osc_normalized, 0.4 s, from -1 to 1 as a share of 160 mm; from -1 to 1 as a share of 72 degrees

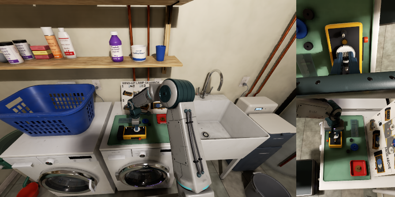R 558 178 81, 0 0 -100, -100 5 0, 12. Base. Camera 12 143 715, 82 -7 -57, -9 -100 0

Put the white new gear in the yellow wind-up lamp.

[0.002, -0.003, -0.059, 0.000, 0.000, 0.000, 1.00, 0.000, 0.000, 0.000]
